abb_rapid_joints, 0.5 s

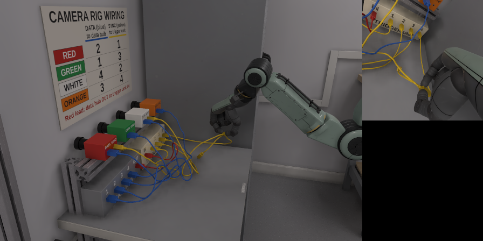R joints -21 14 115 -23 -102 24, 583 123 106, -8 -7 -99, 96 -26 -6, 0, tips 22 43 129, 25 69 131, 8 54 76, -14 51 67. Torso joints 631. Camera 197 963 512, 53 -77 -36, -83 -56 0
MoveAbsJ [-20.9,14.1,114.9,-23.0,-101.8,24.2], vmax, fine, tool0;
g_MoveTo 0.0;
Set_thumb [21.7,42.7,128.7];
Set_index [24.5,68.6,130.9];
Set_middle [8.3,54.3,75.8];
Set_ring [-13.9,51.3,67.4];
Set_torso [630.9];

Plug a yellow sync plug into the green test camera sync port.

MoveAbsJ [-25.3,9.8,104.6,-37.3,-91.3,29.9], vmax, fine, tool0;
Set_thumb [23.3,52.6,124.1];
Set_index [26.5,58.4,125.2];
Set_middle [8.3,54.4,75.8];
Set_ring [-13.8,50.7,68.0];
